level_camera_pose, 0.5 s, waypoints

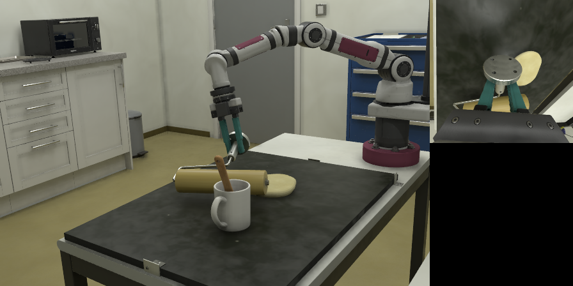R 40 388 1288, 17 97 -20, 92 -23 -32, 23. Camera 479, -1 27 96, 100 4 0
R510597572517597480592477468023

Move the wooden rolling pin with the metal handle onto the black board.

R509610571516596478593478469001
